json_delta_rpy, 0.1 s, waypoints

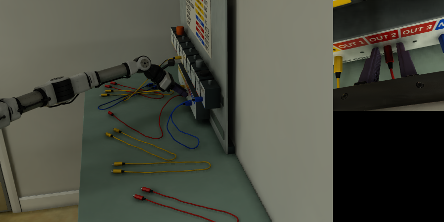R 972 437 77, 76 0 -65, 0 -100 0, 28. Base. Camera 689 -1371 871, 10 90 -43, 99 -14 -6

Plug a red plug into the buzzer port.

{"arm": {"position": {"x": -0.3, "y": 0.6, "z": -0.5}, "rotation": {"roll": 0.2, "pitch": -0.2, "yaw": 0.4}}, "base": {"forward": 0.2, "left": -0.1, "turn_left": 0.0}}
